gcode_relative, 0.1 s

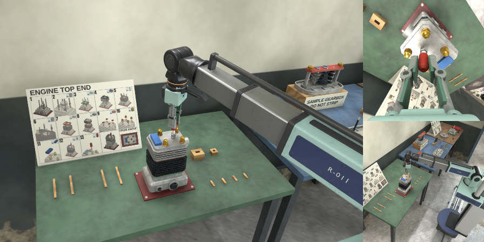R 720 259 271, 0 0 -100, -71 71 0, 18. Base. Camera -109 606 850, 77 -35 -54, -36 -93 8

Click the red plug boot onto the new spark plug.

G91 G1 X0.4 Y0.0 Z-2.2 A0.0 B0.0 C0.0 S7.0
